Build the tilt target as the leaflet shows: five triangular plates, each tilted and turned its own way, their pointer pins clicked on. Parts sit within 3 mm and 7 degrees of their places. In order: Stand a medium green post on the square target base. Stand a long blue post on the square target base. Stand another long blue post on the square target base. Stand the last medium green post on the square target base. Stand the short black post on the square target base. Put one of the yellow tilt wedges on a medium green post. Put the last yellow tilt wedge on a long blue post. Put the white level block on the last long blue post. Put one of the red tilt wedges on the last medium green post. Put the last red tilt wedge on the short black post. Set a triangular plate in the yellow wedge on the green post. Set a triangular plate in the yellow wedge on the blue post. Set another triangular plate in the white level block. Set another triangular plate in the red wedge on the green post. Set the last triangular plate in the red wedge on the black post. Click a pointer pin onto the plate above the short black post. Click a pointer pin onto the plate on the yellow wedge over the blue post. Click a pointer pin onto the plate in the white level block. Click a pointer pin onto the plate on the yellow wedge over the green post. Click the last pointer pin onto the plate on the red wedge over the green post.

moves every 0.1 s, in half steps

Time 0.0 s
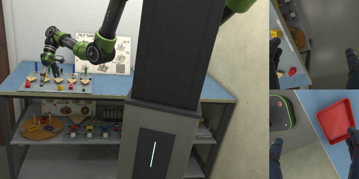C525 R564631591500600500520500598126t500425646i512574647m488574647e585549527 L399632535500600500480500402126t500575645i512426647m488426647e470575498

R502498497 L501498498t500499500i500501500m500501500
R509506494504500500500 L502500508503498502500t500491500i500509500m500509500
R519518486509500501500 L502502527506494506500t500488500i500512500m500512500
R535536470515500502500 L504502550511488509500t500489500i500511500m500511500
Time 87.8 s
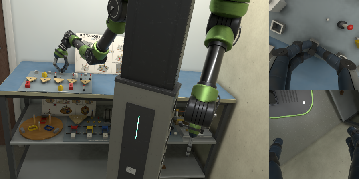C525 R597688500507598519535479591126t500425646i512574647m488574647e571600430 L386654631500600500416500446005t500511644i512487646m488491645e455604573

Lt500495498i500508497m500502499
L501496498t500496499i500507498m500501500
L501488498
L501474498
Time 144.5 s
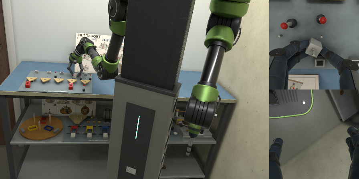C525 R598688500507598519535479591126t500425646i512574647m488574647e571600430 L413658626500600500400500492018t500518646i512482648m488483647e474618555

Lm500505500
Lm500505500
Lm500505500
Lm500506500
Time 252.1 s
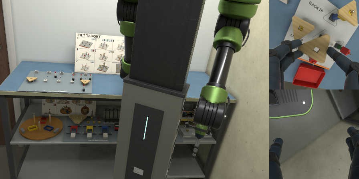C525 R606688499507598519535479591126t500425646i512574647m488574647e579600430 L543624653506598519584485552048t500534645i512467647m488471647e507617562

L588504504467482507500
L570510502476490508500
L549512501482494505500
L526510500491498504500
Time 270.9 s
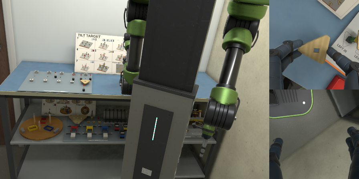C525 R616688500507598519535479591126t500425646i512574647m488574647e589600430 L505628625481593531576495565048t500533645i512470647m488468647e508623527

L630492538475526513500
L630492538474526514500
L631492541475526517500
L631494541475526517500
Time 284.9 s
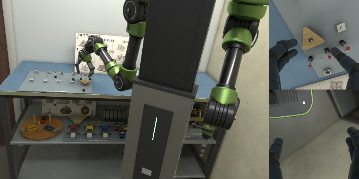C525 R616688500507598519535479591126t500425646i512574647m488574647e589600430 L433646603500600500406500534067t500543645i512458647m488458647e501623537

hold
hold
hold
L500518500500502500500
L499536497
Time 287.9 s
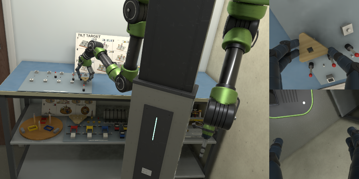C525 R616688500507598519535479591126t500425646i512574647m488574647e589600430 L434652603500600500407500536055t500536645i512464647m488464646e503623534

L577446516506500499500
L609456522513500499500
L624464525518502497500
L629468525523502498500
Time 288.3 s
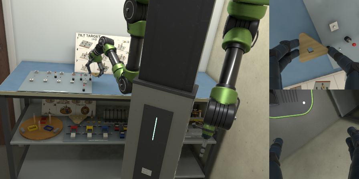C525 R616688500507598519535479591126t500425646i512574647m488574647e589600430 L452644607500600508407497536055t500536645i512464647m488464646e508623530

L630474526524502496500
L631476529524502496500
L630478531524502496500
L632480532523502498500
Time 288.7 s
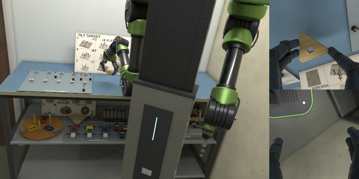C525 R616688500507598519535479591126t500425646i512574647m488574647e589600430 L475640613501597522407493536055t500536645i512464647m488464646e511623520

L632482532521502497500
L632482532520502498500
L632482532520500498500
L633484533521500501500
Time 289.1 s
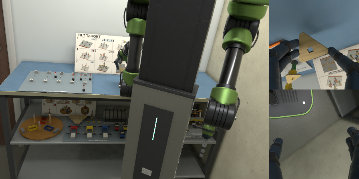C525 R616688500507598519535479591126t500425646i512574647m488574647e589600430 L498636619501594534407488535055t500536645i512464647m488464646e508623516

L632484534521502501500
L632486534519502503500
L631486536519502503500
L633488537518500505500
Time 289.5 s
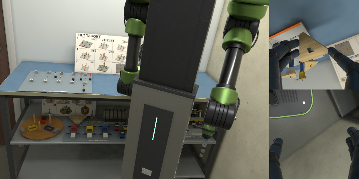C525 R616688500507598519535479591126t500425646i512574647m488574647e589600430 L521634626498589545408481534055t500536645i512464647m488464646e506623522

L633488537518500505500
L633490537518500505500
L630492538517502506500
L621496537513500506500
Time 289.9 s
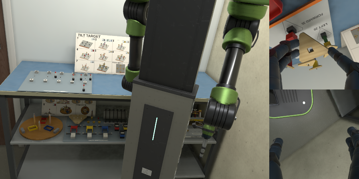C525 R616688500507598519535479591126t500425646i512574647m488574647e589600430 L544632633494584555409473531055t500536645i512464647m488464646e512623533

L606500534510500504500
L582508528
L556514524
L529512514
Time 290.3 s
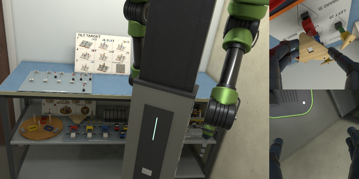C525 R616689500507598519535479591126t500425646i512574647m488574647e589600430 L558634638493582557409471530055t500536645i512464647m488464646e521622542

hold
L502502501
hold
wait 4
L497498498
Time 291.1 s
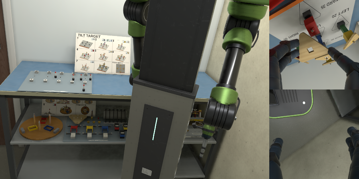C525 R616689500507598519535479591126t500425646i512574647m488574647e589600430 L558634639493582557409472530055t500536645i512464647m488464646e522621543

hold
hold
hold
L495506492
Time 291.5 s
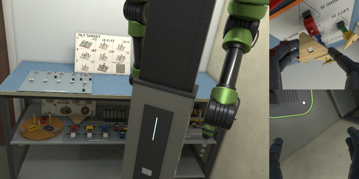C525 R616689500507598519535479591126t500425646i512574647m488574647e589600430 L558634639493582557409472530055t500536645i512464647m488464646e522621542

L491512485500498500500
L483522478499496502500
L481530474499494502500
L482530479499494502500
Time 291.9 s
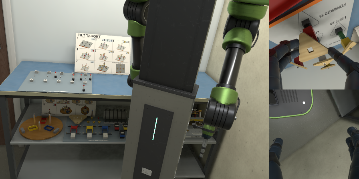C525 R616689500507598519535479591126t500425646i512574647m488574647e589600430 L556638635492582556408471528055t500536645i512464647m488464646e520622540

L489524488500494500500
L493522500
L496520510500498500500
hold
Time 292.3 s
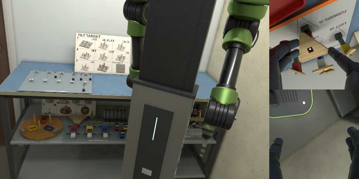C525 R616689500507598519535479591126t500425646i512574647m488574647e589600430 L554642635490582556408471526055t500536645i512464647m488464646e518622539

L500506504
hold
hold
hold
L499500502
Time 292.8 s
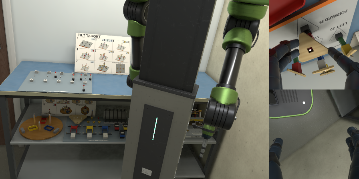C525 R616689500507598519535479591126t500425646i512574647m488574647e589600430 L554643636490582556408471526055t500536645i512464647m488464646e519622539

L497504505
L498508506
L498508506
L500506504
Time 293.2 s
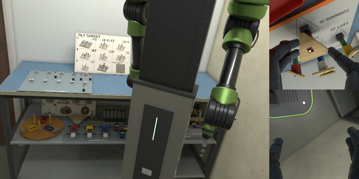C525 R616689500507598519535479591126t500425646i512574647m488574647e589600430 L554644637490582556408471526055t500536645i512464647m488464646e519622539

L498506503
hold
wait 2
Lt500494499i500505500m500504500
Lt500498500i500502500m500501500
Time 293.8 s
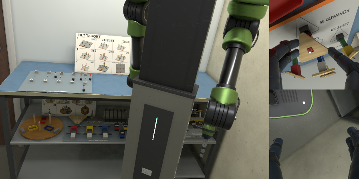C525 R616689500507598519535479591126t500425646i512574647m488574647e589600430 L554645637490582556408471526055t500536645i512464647m488464646e519622539

Lt500501500i500499500m500499500
Lt500502500i500498500m500498500
Lt500503500i500497500m500497500
Lt500504500i500496500m500496500
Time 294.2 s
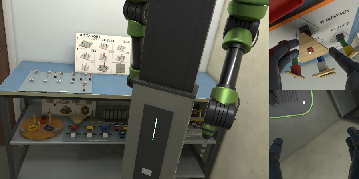C525 R616689500507598519535479591126t500425646i512574647m488574647e589600430 L554645637490582556408471526060t500539645i512462647m488462647e519622539

Lt500505500i500496500m500496500
hold
hold
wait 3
L500488493
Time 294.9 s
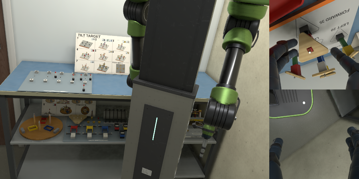C525 R616689500507598519535479591126t500425646i512574647m488574647e589600430 L554645637490582556408471526067t500543645i512459647m488458646e519622539

L499476483
L487464468
L469460456498500499500t500496500i500504500m500504500
L436464447490500496500t500488500i500512500m500512500
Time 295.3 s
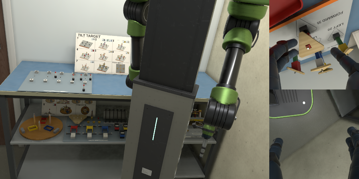C525 R616689500507598519535479591126t500425646i512574647m488574647e589600430 L552640633490582556408471526067t500542645i512459647m488459647e517623537

L407474445484500495500t500488500m500512500
L387482447478500493500t500488500i500512500m500512500
L380488447475502494500t500488500i500512500m500512500
L379492449473500494500t500488500i500512500m500512500
